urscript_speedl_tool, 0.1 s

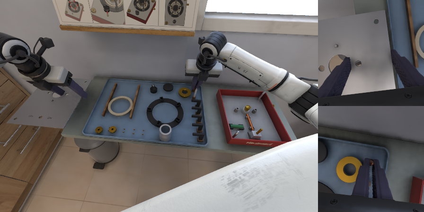R 171 469 488, 3 95 31, 100 0 -8, 7. L -351 426 394, 3 95 31, 99 0 -10, 81. Base. Head -20 52. Camera 515, 0 79 62, 100 0 0

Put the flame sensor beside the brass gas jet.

speedl(in_tool([0.014, 0.000, -0.037, 0.00, 0.00, 0.00]), a=5) # right
rq_move(245) # right
speedl(in_tool([0.000, 0.000, 0.000, 0.00, 0.00, 0.00]), a=5) # left
rq_move(113) # left
set_base([0.000, 0.000, 0.00])
set_head([0.00, 0.00])
